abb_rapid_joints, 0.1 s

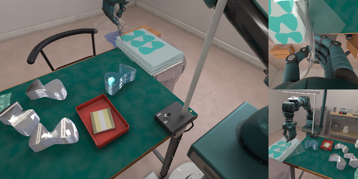R joints -6 52 49 0 72 -83, 787 89 209, 12 2 -99, 0 100 2, 1, tips 0 -13 144, 35 8 146, 12 6 147, -12 5 147, -35 5 146. Camera 52 489 559, 57 -40 -72, -58 -82 -1
MoveAbsJ [-6.5,52.0,49.2,-0.5,71.7,-82.8], vmax, fine, tool0;
g_MoveTo 0.8;
Set_thumb [0.0,-13.5,143.8];
Set_index [34.5,8.4,146.5];
Set_middle [11.5,6.2,146.7];
Set_ring [-11.5,4.9,146.5];
Set_little [-34.5,5.4,146.2];

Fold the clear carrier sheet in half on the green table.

MoveAbsJ [-6.6,52.0,49.5,-1.5,71.0,-81.7], vmax, fine, tool0;
g_MoveTo 0.0;
Set_thumb [0.0,-13.3,143.7];
Set_index [34.5,8.3,146.5];
Set_middle [11.5,5.9,146.6];
Set_ring [-11.5,4.8,146.4];
Set_little [-34.5,5.0,146.1];
